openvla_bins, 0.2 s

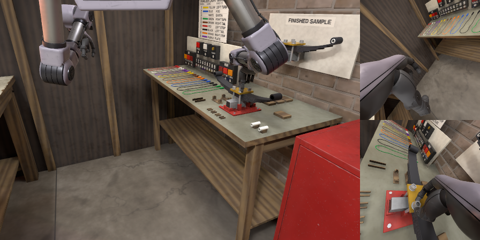R 314 -159 1231, -3 91 41, 19 -40 90, 4, tips 14 33 124, 21 59 125, 5 44 64, -12 41 57, -27 39 53. L -448 -307 1187, 1 91 42, 0 42 -91, 38, tips 15 -10 115, 24 -82 117, 5 -43 74, -11 -40 66, -27 -38 59. Base. Camera 1353, -1 -91 -41

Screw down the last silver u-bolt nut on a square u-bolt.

128 128 127 128 209 165 0 128 128 128 128 128 128 128 128 127 128 129 127 128 128 127 128 128 128 128 128 128 100 128 128 128 128 128 128 128 128 128 128 128 128 128 128 128 128 128 128
